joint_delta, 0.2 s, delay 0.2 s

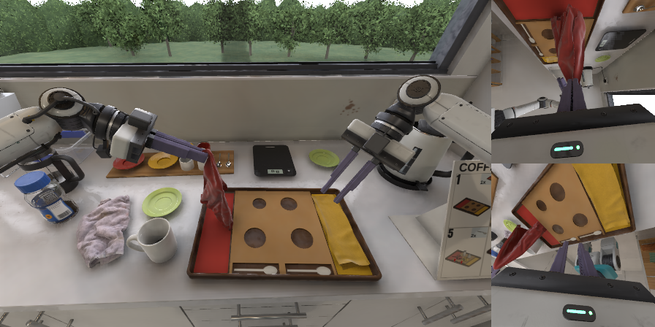R joints 72 52 -59 82 113 -101 76, 459 -229 184, -23 53 -82, -70 -67 -24, 25. L joints 77 50 -69 89 -50 62 -57, 526 80 260, 7 -87 -49, 100 8 0, 2. Torso joints 401. Base. Head -3 39. Camera 155 -4 531, 78 -4 -63, -5 -100 0

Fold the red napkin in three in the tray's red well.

R510544496608439497468500 L512466447516440463538498 T501 B500500500
